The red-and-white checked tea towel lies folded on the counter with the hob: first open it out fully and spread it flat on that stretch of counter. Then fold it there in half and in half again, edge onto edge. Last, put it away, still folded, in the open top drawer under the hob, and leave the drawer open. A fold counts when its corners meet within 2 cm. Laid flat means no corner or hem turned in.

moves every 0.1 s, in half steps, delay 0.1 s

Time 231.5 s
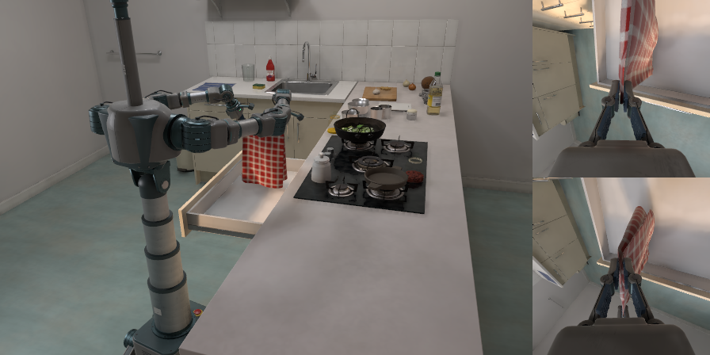C524 R513678765494589545470542414006e507631659 L469678780533589532470542414004e373630743

R472564419490500503500 L469568421490500503500
R472568419490500503500 L468570419488500504500
R473572423490500503500 L469572424488500504500
R474576425488500504500 L471576427488500504500
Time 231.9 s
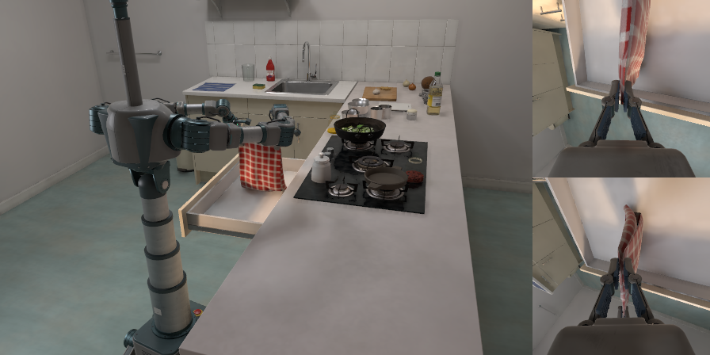C524 R507693748492592539469535412006e514637646 L463693763531592525469535412004e366638744

R473576426488500504500 L472578429488500504500
R474576427488500504500 L471578430489500505500
R474576427490500503500 L469578428489500505500
R474576427491500504500e507524465 L472576429490498503500
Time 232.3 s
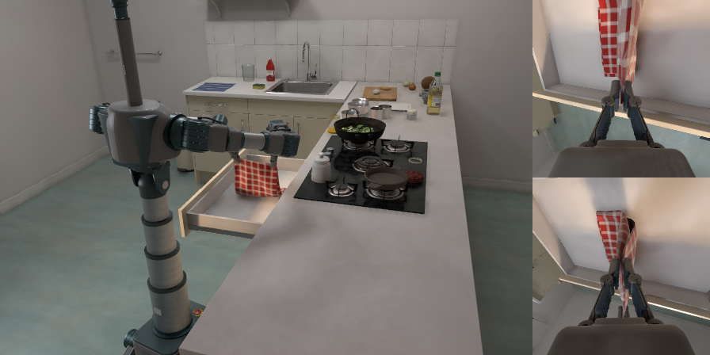C524 R502710733489594532468527409006e517644636 L458711748528594518468527409004e363648742

R474576427490500503500 L472576429490500503500
R474576425488500504500 L472578429490500503500
R474578427488500504500 L473576430488500504500
R476576431488500504500 L475576432488500504500
